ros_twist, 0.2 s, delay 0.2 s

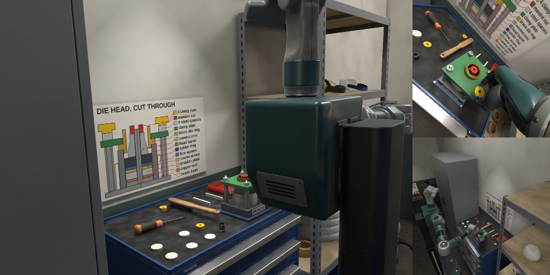R 413 -384 156, -1 1 -100, 98 21 -1, 12, tips 15 28 124, 16 65 125, 7 45 63, -10 43 56, -22 42 51. Base. Camera -296 634 496, 69 -70 -16, -72 -70 -4

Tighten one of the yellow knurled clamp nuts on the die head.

twist: {linear: {x: 0.000, y: 0.000, z: 0.003}, angular: {x: 0.01, y: -0.01, z: -1.72}}
gripper: {position: 0.000}
thumb: {thumb_x: 0.000, thumb_y: 0.000, thumb_z: 0.000}
index: {index_x: 0.000, index_y: 0.000, index_z: 0.000}
middle: {middle_x: 0.000, middle_y: 0.000, middle_z: 0.000}
ring: {ring_x: 0.000, ring_y: 0.000, ring_z: 0.000}
little: {little_x: 0.000, little_y: 0.000, little_z: 0.000}
cmd_vel: {linear: {x: 0.000, y: 0.000}, angular: {z: 0.00}}
